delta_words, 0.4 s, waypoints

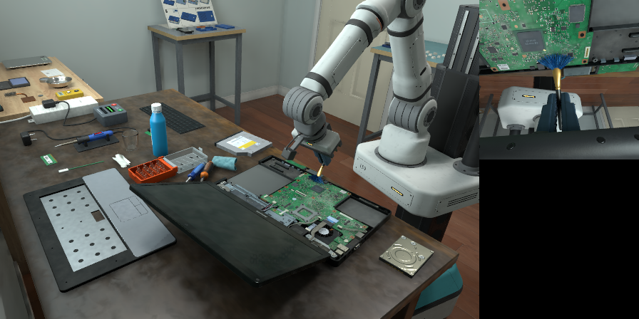R 235 474 855, 40 82 40, -71 0 71, 6. Base. Camera 546, 1 49 87, 100 -2 0

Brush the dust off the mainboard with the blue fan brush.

R right 7 away 7 tipaway 0 close 6
